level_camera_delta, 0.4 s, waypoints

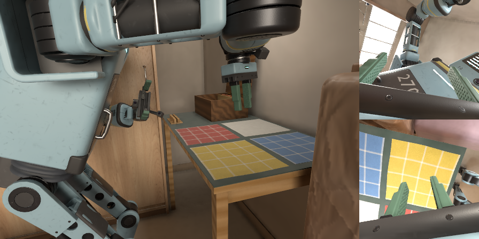R 183 107 559, 9 99 -10, -78 0 -63, 40. L -125 83 698, 34 -44 -83, 8 -87 49, 110. Base. Camera 1073, -1 24 97, 100 6 0

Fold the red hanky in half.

L607497537474483537500 B500500500
